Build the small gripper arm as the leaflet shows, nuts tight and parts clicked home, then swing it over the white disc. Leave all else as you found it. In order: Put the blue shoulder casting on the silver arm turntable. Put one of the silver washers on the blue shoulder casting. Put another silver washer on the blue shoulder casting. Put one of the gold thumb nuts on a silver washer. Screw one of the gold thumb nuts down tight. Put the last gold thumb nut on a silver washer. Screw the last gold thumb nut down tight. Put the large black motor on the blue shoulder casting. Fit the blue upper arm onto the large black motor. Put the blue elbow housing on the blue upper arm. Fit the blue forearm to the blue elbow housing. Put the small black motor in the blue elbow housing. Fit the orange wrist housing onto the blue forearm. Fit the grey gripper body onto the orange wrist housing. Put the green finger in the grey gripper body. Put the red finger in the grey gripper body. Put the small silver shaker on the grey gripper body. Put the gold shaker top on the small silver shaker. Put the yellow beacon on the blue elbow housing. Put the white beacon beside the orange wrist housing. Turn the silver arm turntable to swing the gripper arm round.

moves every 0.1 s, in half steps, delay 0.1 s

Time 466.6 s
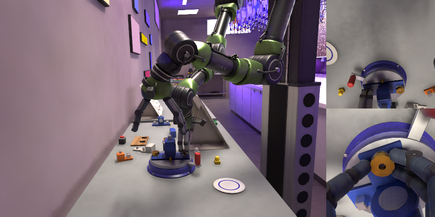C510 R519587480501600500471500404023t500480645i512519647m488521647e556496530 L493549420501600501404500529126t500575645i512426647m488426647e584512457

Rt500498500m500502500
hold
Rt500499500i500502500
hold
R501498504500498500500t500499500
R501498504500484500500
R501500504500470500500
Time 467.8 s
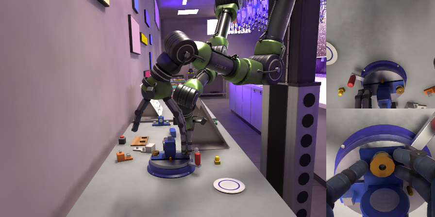C510 R518588480502600500505500400030t500476645i512523647m488523647e560499532 L494549420501600501404500529126t500575645i512426647m488426647e584512457

R501498504501450502500
R501498502499450502500
R501498504501450502500
R501498502500450500500
R501500504500454500500
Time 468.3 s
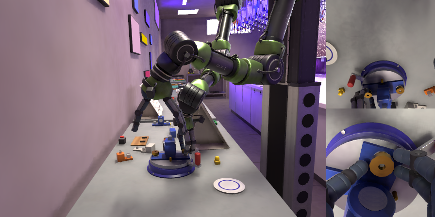C510 R518587480501600501540500408030t500476645i512523647m488523647e564503536 L494549420501600501404500529126t500575645i512426647m488426647e584512457

R501500502500466500500
R503500503
hold
hold
hold
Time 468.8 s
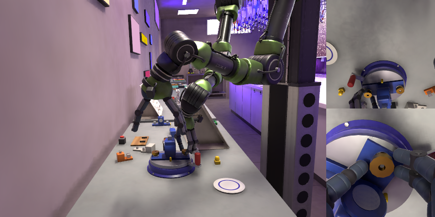C510 R518588480501600501553500415030t500476645i512523647m488523647e566504538 L493549420501600501404500529126t500575645i512426647m488426647e584511457

Rt500503501i500496500m500496500
Rt500504501i500495500m500495500
Rt500504500i500495500m500495500
Rt500506500i500495500m500499500
R501498504498502501500t500501500i500495500
R501498502498516501500i500495500
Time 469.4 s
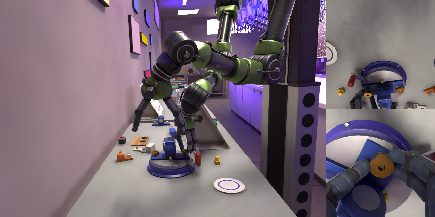C510 R518588480501600501553500415023t500480646i512518647m488521647e566504538 L494549420501600501404500529126t500575645i512426647m488426647e584511457

R501498502500532500500t500504499i500498499m500496499
R502498501500544500500t500508497i500496498m500493498
R502498501500548500500
R502500501500550500500t500509497i500495498m500493498
R501500502500550500500m500493498
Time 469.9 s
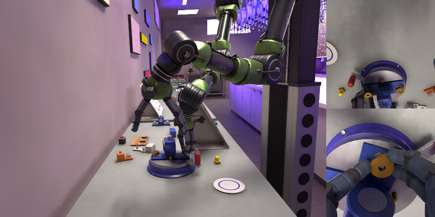C510 R519588480501600501531500405021t500481646i512516646m488520647e564502535 L493549420501600501404500529126t500575645i512426647m488426647e584512457

R501498502500550500500t500509497i500495498m500493498
R501498502500550500500t500510497i500494498m500492498
R501498502500550500500t500511496i500493498m500491497
R501498502500550500500t500512496
R501498502500550500500
